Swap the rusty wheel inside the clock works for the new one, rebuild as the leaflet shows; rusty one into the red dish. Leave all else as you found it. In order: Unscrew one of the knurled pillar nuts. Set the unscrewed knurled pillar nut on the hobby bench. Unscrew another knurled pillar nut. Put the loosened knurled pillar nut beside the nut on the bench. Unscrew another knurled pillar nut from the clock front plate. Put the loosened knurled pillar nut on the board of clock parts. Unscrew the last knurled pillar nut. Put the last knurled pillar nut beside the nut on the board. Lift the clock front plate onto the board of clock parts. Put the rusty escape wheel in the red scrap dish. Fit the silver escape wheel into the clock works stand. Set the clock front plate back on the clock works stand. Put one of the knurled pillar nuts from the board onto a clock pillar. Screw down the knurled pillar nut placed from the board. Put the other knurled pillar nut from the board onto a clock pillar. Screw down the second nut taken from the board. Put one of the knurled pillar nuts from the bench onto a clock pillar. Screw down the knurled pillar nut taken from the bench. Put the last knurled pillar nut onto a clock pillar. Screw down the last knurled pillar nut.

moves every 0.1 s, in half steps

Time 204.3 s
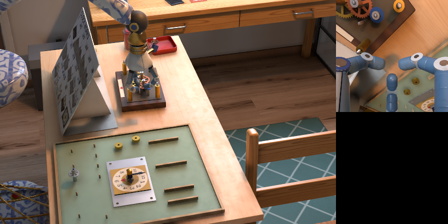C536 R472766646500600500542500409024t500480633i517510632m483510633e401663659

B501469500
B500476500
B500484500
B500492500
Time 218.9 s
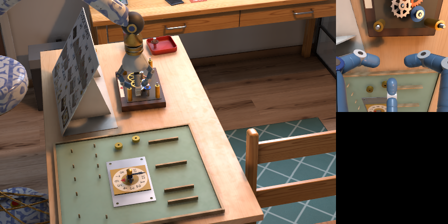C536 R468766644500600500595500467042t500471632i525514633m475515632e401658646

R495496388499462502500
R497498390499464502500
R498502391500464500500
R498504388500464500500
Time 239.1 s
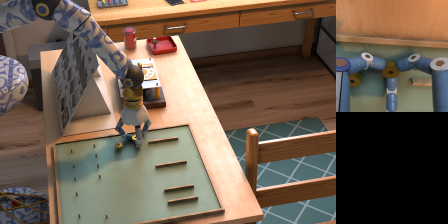C536 R469792609500600500597499476019t500481632i514508632m484509632e410675626

hold
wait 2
R500496500
R500482500500496500500
R502468504500486500500
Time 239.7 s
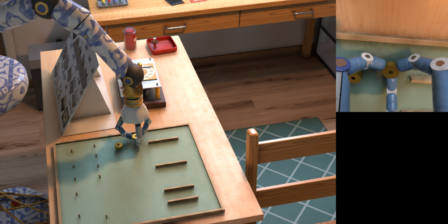C536 R469789609501600500598499479019t500481632i514508632m484509632e409674626

R504454519500450500500
R510444535499412502500
R514444549499394502500
R516450558502392501500
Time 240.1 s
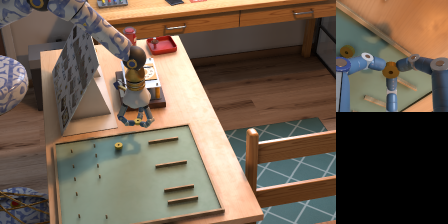C536 R472778618501600500591500542019t500481632i514508632m484509632e406668626

R520458566502392501500
R520464572500392500500
R520470575500392500500
R520472572500390500500
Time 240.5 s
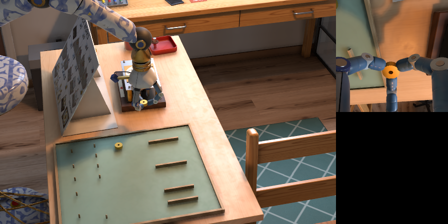C536 R476770633500600500531500595019t500481632i514508632m484508632e405666627

R520474572500390500500
R520476572500392500500
R523478575500392500500
R525480576500392500500i493495496
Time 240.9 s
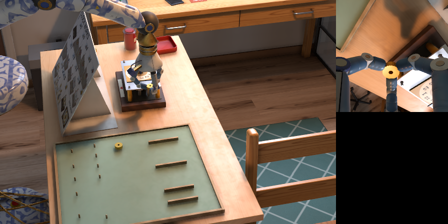C536 R481765649500600500451500587019t500481632i514508632m484508632e407670630

R525486576500392500500
R523492572500392500500
R519504558500392500500
R515516541501398498500
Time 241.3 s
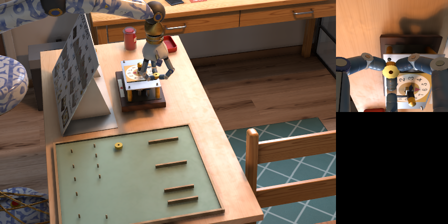C536 R485765663499600500403500525019t500481632i514507632m484508632e412678636

R508514522501438498500
R502504507501478498500
hold
hold
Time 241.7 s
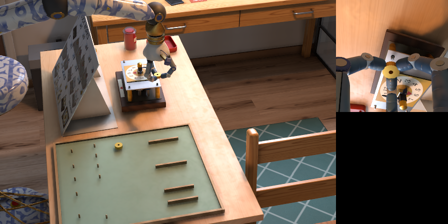C536 R486766665500600500400500506019t500481632i514507632m484508632e413680637

R498500499
R498504499
R497508497
R497512497
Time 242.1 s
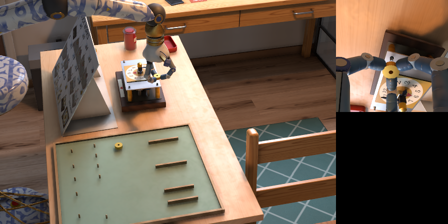C536 R485767665500600500400500506019t500481632i514507632m484508632e413680636

R497512497
R498510499
R500508500
R500508500
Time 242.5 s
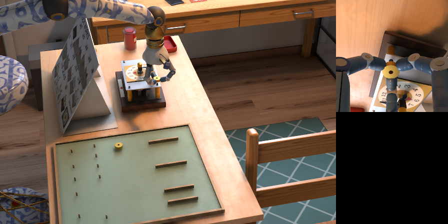C536 R485770665500600500400500506019t500481632i514507632m484508632e413681636

R500508500
R500508500
R500510500
R500510500
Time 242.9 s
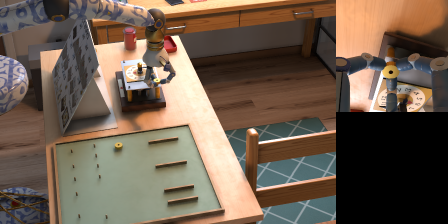C536 R485772665500600500400500506019t500481632i514507632m484508632e413682636

R498508499
hold
R497504500
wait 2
R497504500499550502500t500507496i491496494m509496495
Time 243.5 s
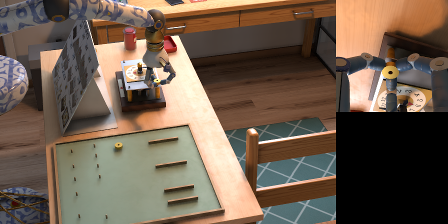C536 R485772665501600500400501506019t500480632i514507632m484508631e413682636

R499504502499600502500t500508496i490495494m510496495
R499504502500618500500e500496513
R500502500500622500500
R500502500500622500500m509494495
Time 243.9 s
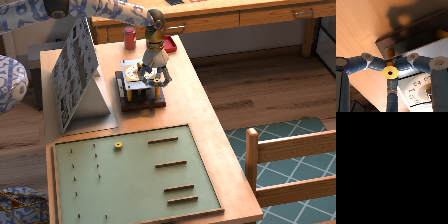C536 R485772665500600500436500577018t500481631i514506631m485510631e413681639

R503502500500620500500i489497494m509493494
R503502500500622500500
R503502500500622500500
R504502498500620500500
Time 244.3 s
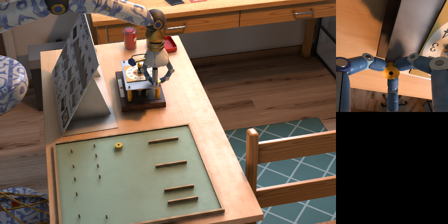C536 R486773665500600500519500598018t500482631i514506631m486510631e413680644

R503502497500622500500
R503502497500622500500m508492494
R503502497500622500500
R501502496500620500500
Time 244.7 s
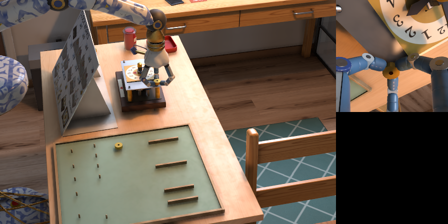C536 R486773665500600500589500545018t500482631i514506631m485510631e412679649

R501502493500620500500
R501502493500622500500i488498493
R500502494500622500500
R498502493500620500500
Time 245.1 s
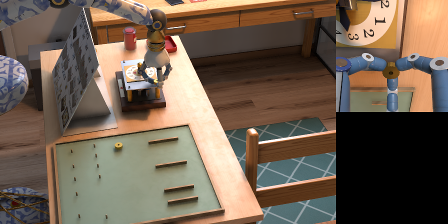C536 R486773664500600500591500459018t500482631i514506631m485510631e411679653

R498502493500620500500
R495502493500622500500
R495500493500622500500
R494502495500620500500m507492495
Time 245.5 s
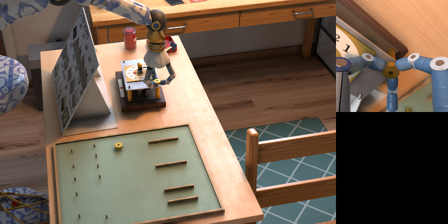C536 R486773664500600500525500403018t500481631i514507631m485509631e411679658

R494502495500622500500
R494502498500622500500
R494502498500622500500i488499494
R493500499500620500500
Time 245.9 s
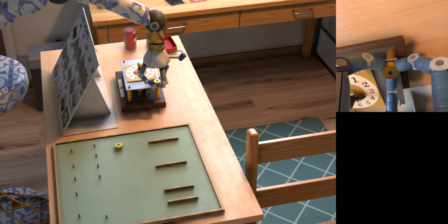C536 R485773664500600500439500421018t500481631i513506631m485508631e410680662

R494500500499612502500
R496500502499570502500
R496500502500526500500
hold
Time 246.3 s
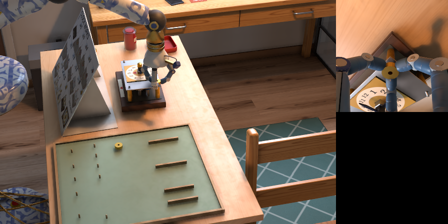C536 R485773664500600500407500463018t500481632i513507631m484508632e409681665

hold
R500498500
hold
hold
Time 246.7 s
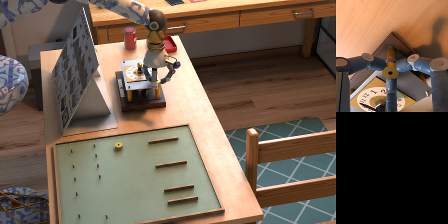C536 R485772664500600500407500463019t500481632i513507631m484508632e409681665

Rt500507495m510493493
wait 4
Rt500507496i490497495m509493494
R497500500500498500500t500503498i495499498m505497497
R496502502500490500500t500499500i499500500m501500500
R496500502500448500500i501501500m499500500
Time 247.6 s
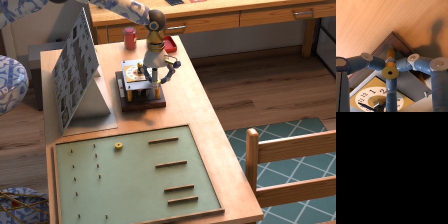C536 R485773664500600500410500456021t500479632i514507632m483508632e409681665

R499500502500404500500t500499500i501501500m499501500
R500500500500384500500t500499499i501502499m498502500
R500498500500382500500t500497500i503501500m497502500
R500496500500382500500t500495500i507503500m496503500
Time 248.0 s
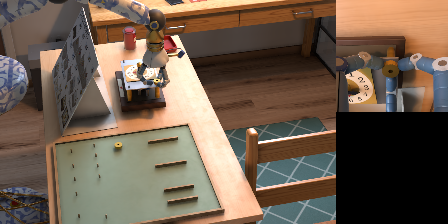C536 R485772664500600500474500403027t500477631i516510632m481510632e410679661

R500496500500380500500t500496501i508503500
R500498500500380500500t500499501i505502500
R500498500500382500500
R500498500500380500500i499500500
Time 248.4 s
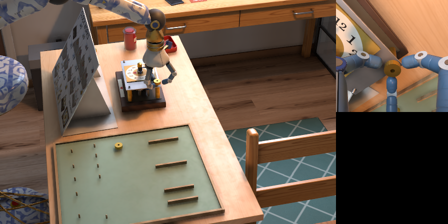C536 R485772664500600499560499420034t500475633i522512632m479512632e410678657

R500498500500382500500
R500498500502382501500
R500500500502382501500
R500500500500382500500
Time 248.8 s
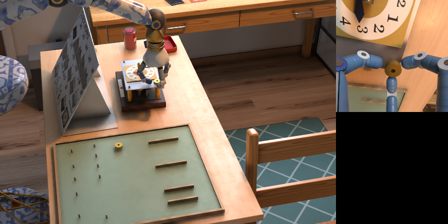C536 R485772664500600500600500497033t500475633i521512632m479512632e411678652

R500498500500382500500
R500498500500382500500
R500500500500382500500
R500500500500382500500
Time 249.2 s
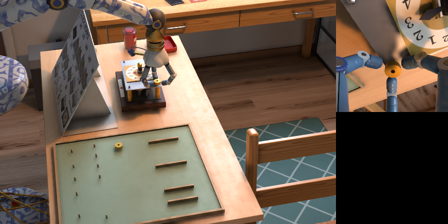C536 R485772664500600500565500576033t500475633i521512632m479512632e412678647

R500500500500380500500
R501500498500382500500
R500498500500382500500
R500500500500380500500
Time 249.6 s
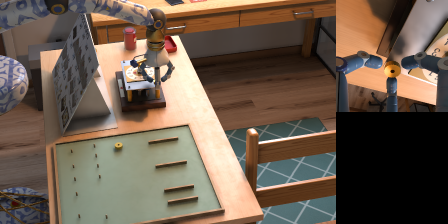C536 R486772664500600500493500600033t500475633i521512632m479512632e413680643

R501500498498382499500
R501500498498382499500
R500502500500382500500
R500504500500380500500
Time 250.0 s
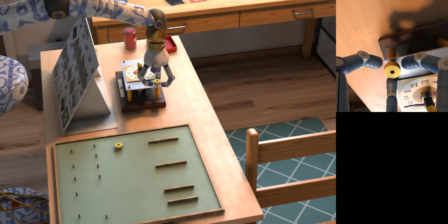C536 R486772664500600500411500546033t500475633i521512632m479512632e413682639

R498502499500390500500
R499500502500432500500
R500500500500476500500
hold
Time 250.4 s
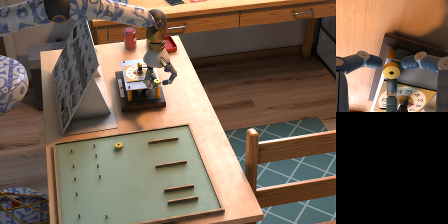C536 R486772664500600500400500506033t500475633i521512632m479512632e414683637

hold
Rt500503500i498499501m502499501
Rt500505500i496498501m504498501
Ri496497500
Rt500504500i496497500m505498500
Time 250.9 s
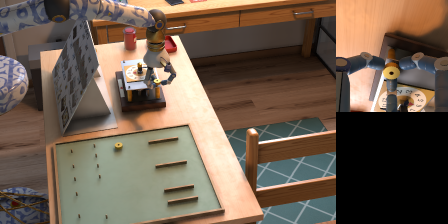C536 R486772664500600500400500507026t500480633i518510633m481511633e414683637

Rt500503500i495497500m501500500
Rt500503500m500500499
R500500500500508500500t500499500i495497500
R500500500500550500500t500500499i498498498m505497498
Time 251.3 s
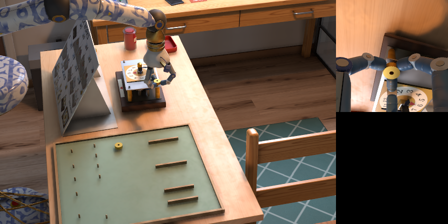C536 R486772664500600500401500514022t500481633i514508634m481511633e414683637

R500500500500594500500t500504497i494496495m509495495
R500500500500614500500t500506496i491496493m511493494
R500498500500620500500t500506496i490496493m511493493
R501498498500620500500t500506497i489496493m511492493
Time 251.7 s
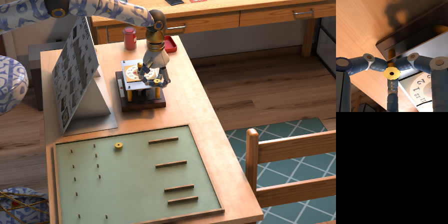C536 R485773664500600500445500583018t500483631i515506632m485511632e413681640

R503498500500620500500i488496493
R501498498500620500500m510491493
R501498498500620500500t500505497
R503498497500620500500i487498493e498498514
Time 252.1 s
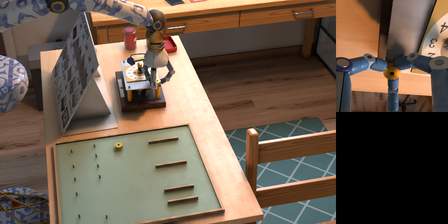C536 R485773664500600500531500595018t500483631i515505632m485511632e412679645

R503498497500620500500
R503498497500620500500i487498492
R503498497500622500500
R503498497500618500500
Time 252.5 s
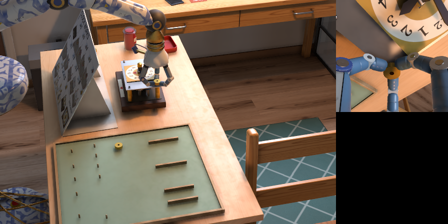C536 R485773665500600500594500534018t500483631i515505632m485511632e412679649

R502498494500620500500
R501498496500620500500
R500498494500622500500
R500498494500620500500
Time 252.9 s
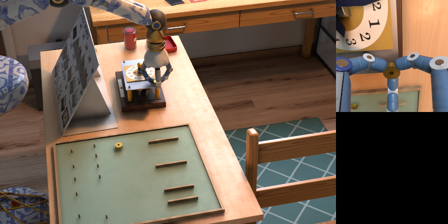C536 R486773665500600500585500448018t500483631i515505632m485510632e411679654

R500498494500620500500
R500498494500618500500
R498498496500620500500
R498498496500622500500i487499493
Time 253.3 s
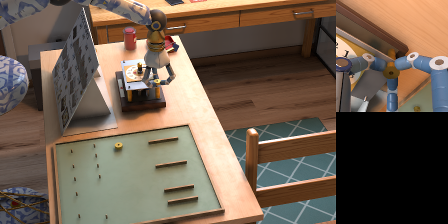C536 R486773664500600500512500401018t500483631i515505632m485510632e411680658

R497500497500620500500
R497500497500620500500
R497498497500620500500
R497498497500620500500
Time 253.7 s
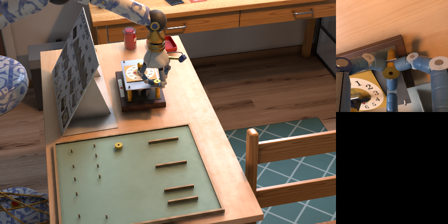C536 R486773664500600500430500428018t500482631i514505632m484509632e410681663

R498498499498612499500
R497498500498570499500
R499498502500524500500
hold
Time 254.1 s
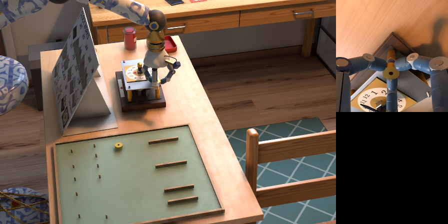C536 R486773664500600500407500464018t500483631i514505632m484509632e409681666

Rt500505497i490500495m509494494
Rt500504498i492502496m507495495
Ri491501495m508494494
Rt500502499i495500498m504497498
R500500500500496500500t500500499i500499500m501500500
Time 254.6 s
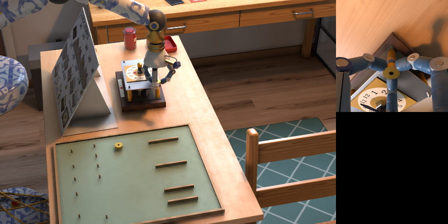C536 R486773664500600500407500464019t500482632i514506632m484510632e409681666

R500500500500470500500t500499500i501500500m499500500
R500500500500424500500t500498500m499500500
R500498500500392500500t500498500i501501500m499501500
R500496500500382500500t500497500i502501500m498502500
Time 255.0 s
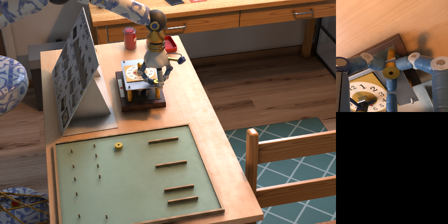C536 R486773664500600500435500424023t500480632i516507632m482510633e410681663

R500496500500380500500t500494500i507504499m496503499
R499496502500382500500t500496500i507505499
R500498500500380500500t500498501i504505500m498501500
R500498500500382500500i501503501
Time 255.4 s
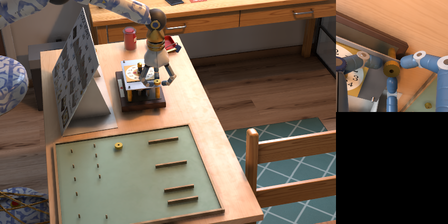C536 R485772664500600500519500402034t500475632i522511632m479513632e410679659

R501498498500380500500
R500498500500380500500
R500500500500380500500
R498500499500380500500
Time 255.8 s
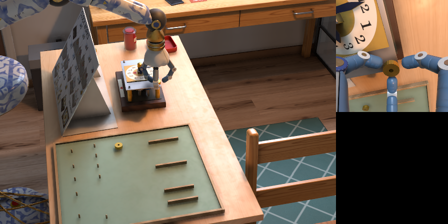C536 R486772664500600500589499454034t500476633i522513633m479513633e411678654

R500498500500382500500
R500498500499382502500
R500500500499382502500
R497500500502380501500
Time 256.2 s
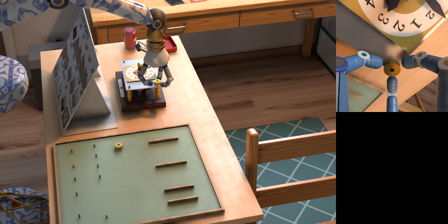C536 R486772664500600499591500540034t500476633i522513633m479513633e412679650

R498500499500382500500
R500500500500382500500
R500500503500382500500
R500500500500380500500
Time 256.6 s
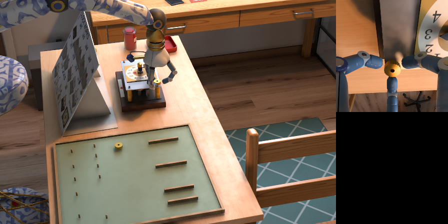C536 R486772664501600500526500596034t500476633i522513633m479513633e412679645

R498500499500380500500
R501500498500382500500
R500502500500380500500
R500502500500380500500
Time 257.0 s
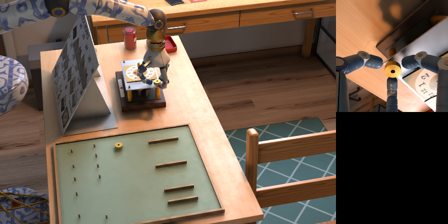C536 R486772665500600500441500580034t500476633i522513633m479513633e413681641

R500502500500382500500
R500504500500382500500
R500502500500408500500
R500500500500454500500
